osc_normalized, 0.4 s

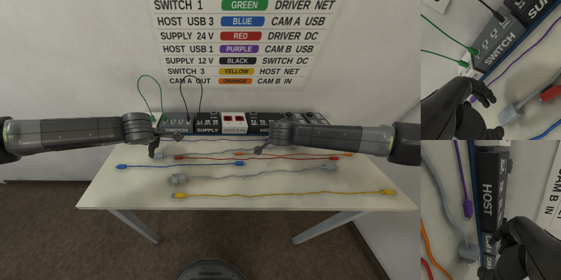R 596 -340 60, 9 -78 -62, 99 12 0, 26, tips 15 19 124, 15 75 126, 6 44 74, -10 40 66, -21 39 59. L 536 228 47, -3 26 -97, -100 -9 0, 41, tips 15 -19 124, 24 -75 125, 6 -75 125, -10 -40 66, -22 -39 60. Base. Head 0 35. Camera 164 0 468, 71 0 -70, 0 -100 0

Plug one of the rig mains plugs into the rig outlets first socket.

[0.000, 0.000, -0.036, 0.000, 0.000, 0.000, 0.46, 0.000, 0.000, 0.000, 0.000, 0.000, 0.000, 0.000, 0.000, 0.000, 0.000, 0.000, 0.000, 0.000, 0.000, 0.000, -0.004, -0.001, -0.029, 0.000, 0.001, 0.007, 0.14, 0.000, 0.000, 0.000, 0.000, 0.000, 0.000, 0.000, 0.000, 0.000, 0.000, 0.000, 0.000, 0.000, 0.000, 0.000, 0.000, 0.000, 0.000, 0.000, 0.000]
